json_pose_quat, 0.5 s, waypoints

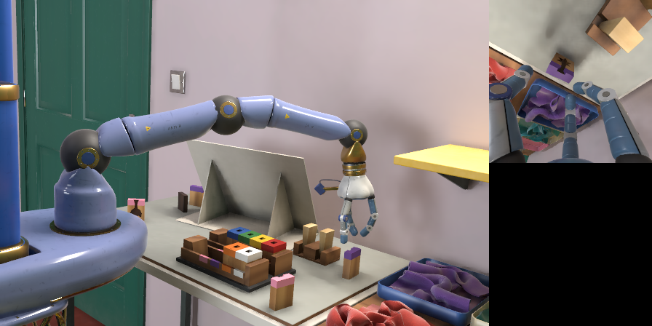R 604 -400 124, 4 -14 -99, 100 7 3, 49, tips 0 -71 147, 12 7 147, -12 7 147. Base. Camera -635 -1109 574, 73 65 -20, 68 -74 6
{"arm": {"position": [0.604, -0.400, 0.124], "rotation": [0.062, 0.682, 0.728, -0.040], "gripper": 0.049, "thumb": [0.000, -0.071, 0.147], "index": [0.012, 0.007, 0.147], "middle": [-0.012, 0.007, 0.147]}, "base": [0.000, 0.000, 0.000]}

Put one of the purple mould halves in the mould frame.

{"arm": {"position": [0.609, -0.406, 0.076], "rotation": [0.067, 0.678, 0.731, -0.038], "index": [0.012, 0.006, 0.147]}}
